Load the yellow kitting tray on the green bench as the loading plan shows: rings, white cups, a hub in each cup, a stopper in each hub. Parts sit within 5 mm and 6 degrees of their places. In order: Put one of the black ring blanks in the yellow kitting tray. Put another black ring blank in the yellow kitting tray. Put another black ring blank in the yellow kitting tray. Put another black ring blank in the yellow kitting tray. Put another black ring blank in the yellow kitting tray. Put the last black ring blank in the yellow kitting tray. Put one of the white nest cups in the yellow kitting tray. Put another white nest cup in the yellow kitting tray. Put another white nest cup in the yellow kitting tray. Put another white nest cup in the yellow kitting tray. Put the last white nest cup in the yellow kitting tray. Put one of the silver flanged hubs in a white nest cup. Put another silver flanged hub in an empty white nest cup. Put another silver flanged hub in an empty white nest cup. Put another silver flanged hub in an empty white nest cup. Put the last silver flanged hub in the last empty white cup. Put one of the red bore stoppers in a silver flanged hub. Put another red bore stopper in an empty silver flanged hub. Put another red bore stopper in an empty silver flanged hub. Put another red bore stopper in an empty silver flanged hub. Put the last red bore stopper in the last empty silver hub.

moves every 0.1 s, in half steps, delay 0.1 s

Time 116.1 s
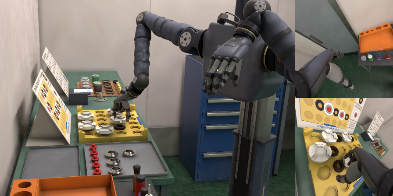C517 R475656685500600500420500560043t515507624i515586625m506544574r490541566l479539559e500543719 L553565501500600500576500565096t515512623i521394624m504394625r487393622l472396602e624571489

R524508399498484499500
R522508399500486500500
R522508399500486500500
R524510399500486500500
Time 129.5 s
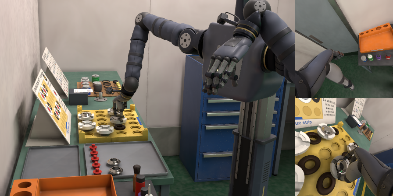C517 R469662708500600500452500588034t515513624i515579626m506545562r490543556l478542551e499544718 L553565501500600500576500565096t515512623i521394624m504394625r487393622l472396602e624571489

R501486498t500497500i499503500
R501476498t500496500i499505500m500500501l500500501
R500466494i500504500m500499505r500498503l500499501
R502470464500492500500m500498507r500499506l501498505
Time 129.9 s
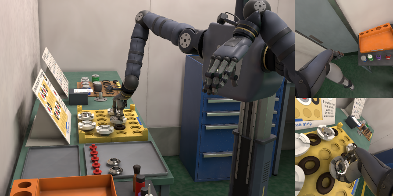C517 R469659708500600500452500588039t515510624i514582626m506545562r490542556l478542551e500541718 L553565501500600500576500565096t515512623i521394624m504394625r487393622l472396602e624571489

R502482432500484500500t500498500i501502500m500498508r500499505l500499503
R505492409500478500500m500500506l501499505
R504498400500476500500m500501504r500500502l501499504
R504502396498476499500r500500502l501499504
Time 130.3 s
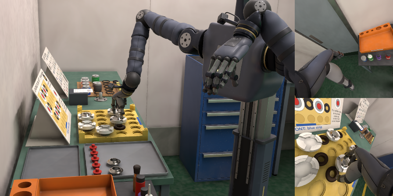C517 R470655695500600500443500582042t515508624i515586626m506543572r490540562l478540555e499542718 L553565501500600500576500565096t515512623i521394624m504394625r487393622l472396602e624571489

R504504396498476499500m500500501r500500502l500500502
R504506396500476500500m500500501r500500502
R505506396500476500500r500500502l500500501
R505506398500476500500
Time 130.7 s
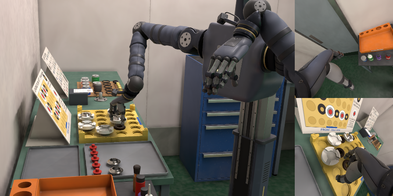C517 R470655672500600500429500571043t515507624i515586626m506543574r490540564l479539559e496558717 L553565501500600500576500565096t515512623i521394624m504394625r487393622l472396602e624571489

R503506398499476502500r500500501
R504508396499478502500e482590454
R505508396500478500500
R504510396500476500500
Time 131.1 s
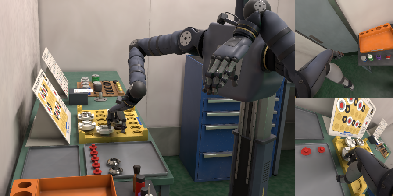C517 R471657650500600500418500557043t515507624i515586626m506544574r490540566l479539560e492578709 L553565501500600500576500565096t515512623i521394624m504394625r487393622l472396602e624571489

R505512398498476499500
R505512398498476499500
R505512398499476502500
R505512403499478502500e489546426
